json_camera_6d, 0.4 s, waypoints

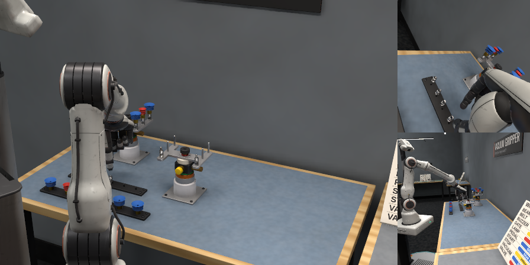R -289 93 1822, -1 92 39, -10 -39 91, 12, tips 21 42 176, 22 90 177, 9 62 106, -14 57 94, -30 56 84. Camera 917, 1 -91 -41
{"arm": {"position": [-0.289, 0.093, 1.822], "rotation": [-0.994, 0.033, -0.100, -0.104, -0.393, 0.914], "gripper": 0.012, "thumb": [0.021, 0.042, 0.176], "index": [0.022, 0.090, 0.177], "middle": [0.009, 0.062, 0.106], "ring": [-0.014, 0.057, 0.094], "little": [-0.030, 0.056, 0.084]}}

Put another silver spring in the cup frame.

{"arm": {"position": [-0.290, 0.144, 1.844], "rotation": [-0.995, 0.025, -0.094, -0.096, -0.404, 0.910], "gripper": 0.012, "thumb": [0.021, 0.042, 0.176], "index": [0.021, 0.091, 0.178], "middle": [0.009, 0.062, 0.105], "ring": [-0.014, 0.057, 0.094], "little": [-0.030, 0.056, 0.084]}}
